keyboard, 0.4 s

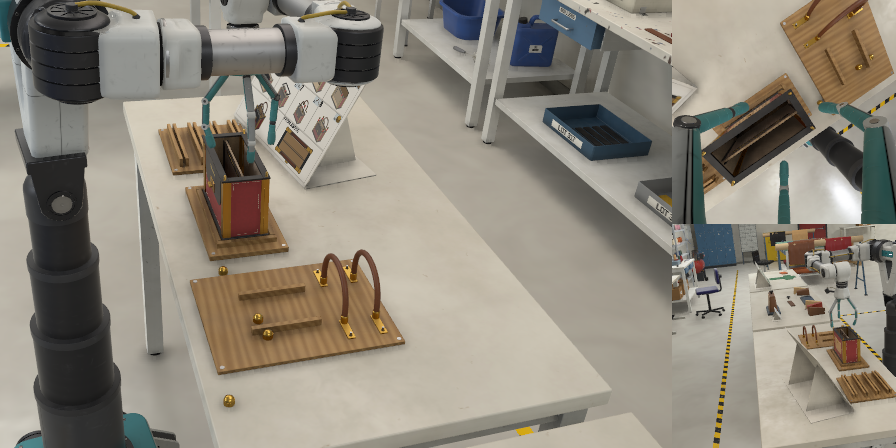R -123 717 1420, 5 99 -15, -71 -8 -70, 120, tips 0 -66 200, 57 33 199, -58 34 199. Base. Camera 909, 4 53 85, 100 -8 0

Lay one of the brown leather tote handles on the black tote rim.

> d18 r1 s22 i2 e5 x17 thumb 0 11 0 index -10 -5 0 middle 10 -6 0
